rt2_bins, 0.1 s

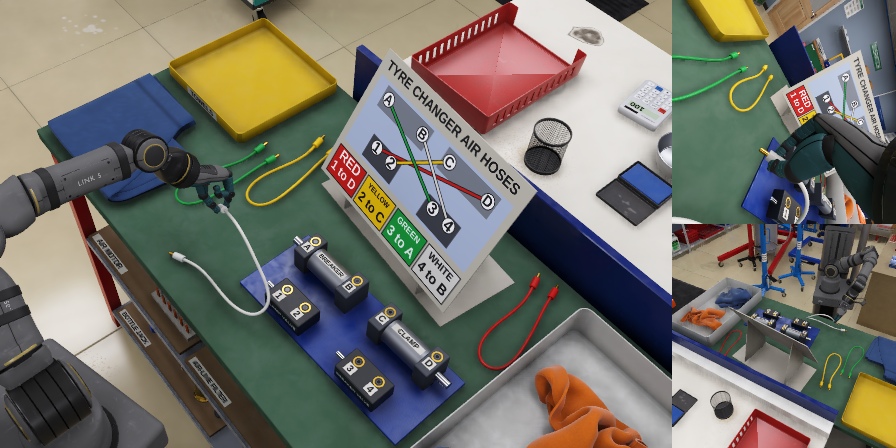R 534 73 139, -7 -26 -96, 94 -34 2, 2, tips 14 28 104, 13 48 105, 5 38 53. Base. Camera -124 -611 1315, 51 33 -80, 58 -81 4

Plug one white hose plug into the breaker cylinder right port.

0 130 122 130 118 131 128 255 128 128 128 128 128 128 128 128 128 128 128 128
